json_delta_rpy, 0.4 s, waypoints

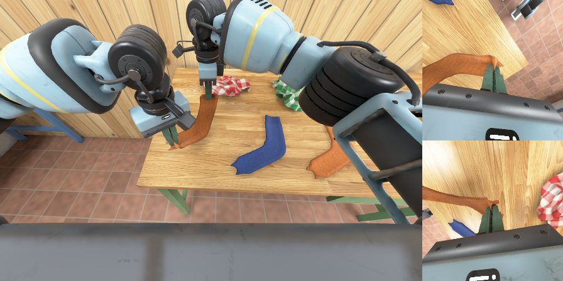R 611 10 938, -1 0 -100, 100 1 -1, 3. L 423 105 936, -1 0 -100, -57 82 0, 3. Base. Head 0 55. Camera 203 0 1248, 57 0 -82, 0 -100 0

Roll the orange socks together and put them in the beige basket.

{"right": {"position": {"x": 0.2, "y": -0.3, "z": 5.3}, "rotation": {"roll": 0.0, "pitch": 0.1, "yaw": 0.0}, "grip": 0.00}, "left": {"position": {"x": 0.0, "y": 0.0, "z": 4.0}, "rotation": {"roll": 0.1, "pitch": 0.1, "yaw": 0.0}, "grip": 0.00}, "base": {"forward": 0.1, "left": -0.2, "turn_left": 0.0}}
